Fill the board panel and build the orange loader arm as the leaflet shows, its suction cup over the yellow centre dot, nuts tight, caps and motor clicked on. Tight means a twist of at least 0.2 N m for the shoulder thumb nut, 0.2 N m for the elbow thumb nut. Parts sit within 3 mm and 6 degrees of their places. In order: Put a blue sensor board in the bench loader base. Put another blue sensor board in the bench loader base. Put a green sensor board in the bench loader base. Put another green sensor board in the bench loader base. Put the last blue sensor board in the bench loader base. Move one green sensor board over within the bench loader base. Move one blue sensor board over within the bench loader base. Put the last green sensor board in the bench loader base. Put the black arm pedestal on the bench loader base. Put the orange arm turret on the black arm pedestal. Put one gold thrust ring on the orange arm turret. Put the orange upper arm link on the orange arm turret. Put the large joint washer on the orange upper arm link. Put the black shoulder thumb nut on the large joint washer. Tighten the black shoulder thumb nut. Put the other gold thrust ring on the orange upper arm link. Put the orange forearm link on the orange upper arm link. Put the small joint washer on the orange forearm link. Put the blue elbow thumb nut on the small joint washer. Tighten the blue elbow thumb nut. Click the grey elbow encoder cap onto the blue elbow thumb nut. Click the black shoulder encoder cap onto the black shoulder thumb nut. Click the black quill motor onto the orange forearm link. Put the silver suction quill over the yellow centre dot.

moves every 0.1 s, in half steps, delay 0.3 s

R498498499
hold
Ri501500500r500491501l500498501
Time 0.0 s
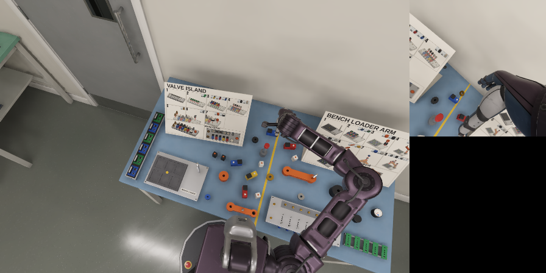C566 R572736369500600500528500596081t513490603i518589604m503590605r489590602l476588586e607683293

Rm501500500r500464495l502480506
Ri502500500m502500500r502446473l505455497
Rr502456456l506448473
Rl504466460
hold
Rl500500488
Rr500500498l501500497
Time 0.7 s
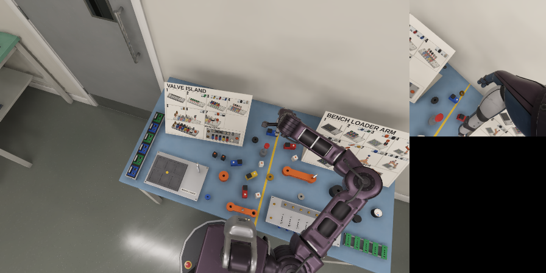C566 R572736369500600500528500596081t513490603i520589604m505590605r491534569l482535574e608683293

R498494499r500500498l501500498
R498480499e500482500
R498462499r500500498e500464500
R495450497e500454500
R495452497l500501499e500454500
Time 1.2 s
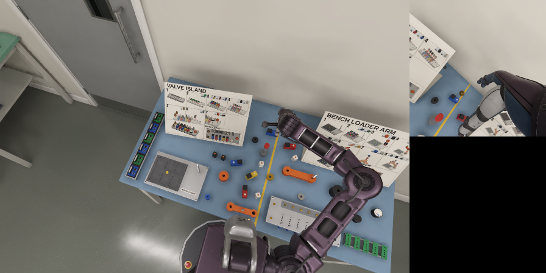C566 R572736369500600500528500596081t513489603i520589604m505590605r491533558l483532552e607683293

R498458499e500456500
R498472499r500501499e501468502
R498488499
hold
hold
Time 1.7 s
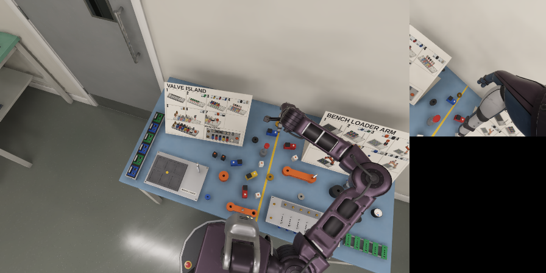C566 R572724369500600500528500596081t513489603i520589604m505590605r491533556l482533550e607670293

hold
hold
hold
R493500498501500502500
R484506495499500509500
R470512490496500520500
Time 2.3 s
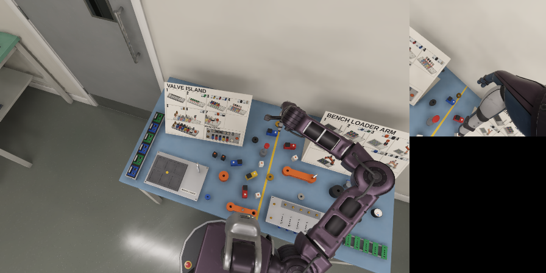C566 R572724369500600500528500596081t513489603i520589604m505590605r492534556l482533550e608670293

R454516485492500534500
R437518477489500547500
R425516473487502560500
R415508469484504572500
R412492466481508583500e526566488
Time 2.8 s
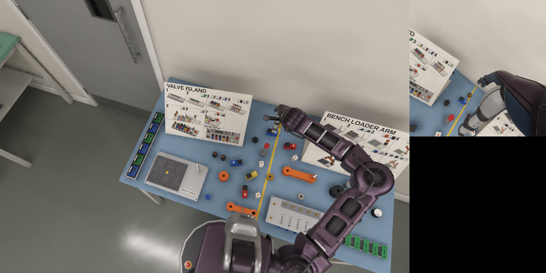C566 R564727366482598496528509596081t513489603i520589604m505590605r492534556l482533550e609673293

R414472465478514592500e526574484
R426450468476518601500e530578474
R444428475472524609500e528580468
R474408483468530614500
R513396494463536620500
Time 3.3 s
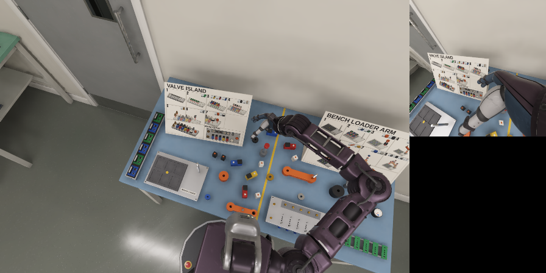C566 R542724358423562486517541590081t513489603i520589604m505590605r492534556l482533550e614687291

R556394504460540623500
R598400514457544626500
R639420516454548625500
R670446515450550624500
R693476508447552621500
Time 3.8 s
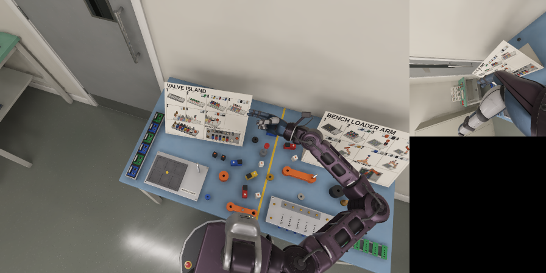C566 R543696357407464511483568571081t513489603i520589604m505590605r492534556l482533550e621706280

R705508494446552619500
R702538478445552615500e514526402
R685562462443548609500e511514407
R661580447441546602500e510500409
R628590434441542595500e508488416
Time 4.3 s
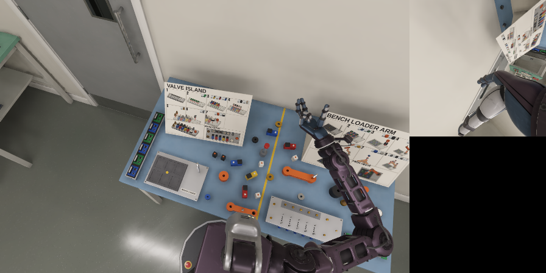C566 R598689360504428570439553559081t513489603i520589604m505590605r492534556l482533550e627721253

R594592425443538593500e506478425
R560590423446532596500e505472434
R530582426450528597500e505468446
R505572427451526594500e504464457
R485562429451526588500e504462465
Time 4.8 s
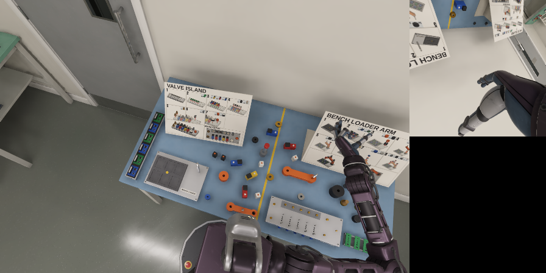C566 R631714344565503576425524562081t513489603i520589604m505590605r492534556l482533550e630717233

R466550431452524582500e504460474
R455536434453520573500e505458482
R448524439457518565500e504460484
R443516444457516559500e504464486
R443508449459512550500e504468493
